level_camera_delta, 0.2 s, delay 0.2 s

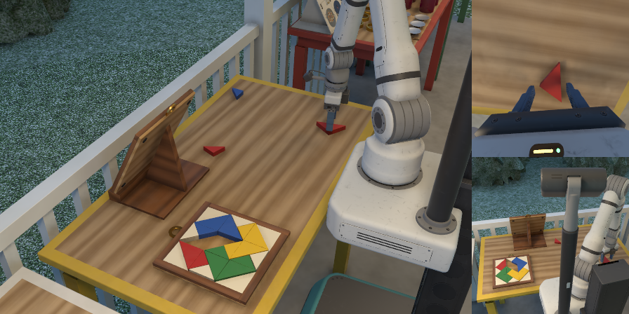R 297 920 1422, 0 100 0, 27 0 96, 64. Base. Camera 960, 0 60 80, 100 1 0

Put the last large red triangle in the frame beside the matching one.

R499503500500500500503 B500500500
